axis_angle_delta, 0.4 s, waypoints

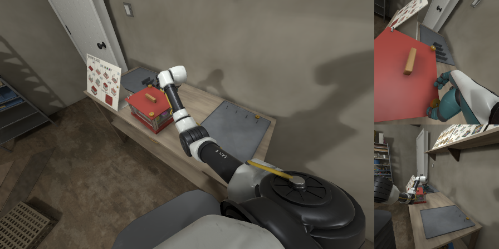R 682 -238 159, 0 0 -100, 100 -5 0, 53, tips 15 12 125, 23 80 125, 7 79 125, -10 40 66, -21 40 59. Base. Camera 77 -39 637, 58 -30 -76, -45 -89 1

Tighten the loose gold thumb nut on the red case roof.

position: 2.7 0.0 0.0; rotation: -0.61 -0.74 -0.28 0.2; gripper: 4.8; thumb: 0.1 0.5 -0.1; index: 0.1 -0.1 0.0; middle: 0.0 -0.1 0.0; ring: 0.0 0.0 0.0; little: 0.0 0.0 0.0
base: 0.0 0.0 0.0
